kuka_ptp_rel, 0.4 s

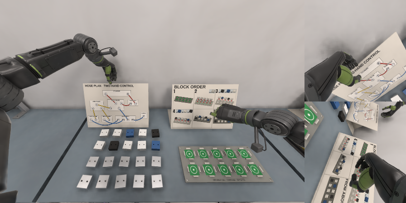R joints 113 92 -121 122 70 -29 -40, 473 -365 1035, 64 -30 -71, 42 91 0, 10, tips 17 29 106, 18 65 108, 6 43 74, -10 40 66, -21 39 60. L joints 110 35 -100 64 92 -68 22, 647 235 1155, -9 1 -100, -99 13 9, 30, tips 15 -24 124, 21 -69 125, 4 -69 125, -12 -70 121, -28 -72 109. Torso joints 468. Base. Head 0 40. Camera 108 -1 1447, 76 0 -65, 0 -100 0

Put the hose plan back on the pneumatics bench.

R: GRIP(10.8)
L: PTP_REL {A1 -0.99, A2 -1.57, A3 0.40, A4 -3.36, A5 0.27, A6 0.32, A7 -1.81}
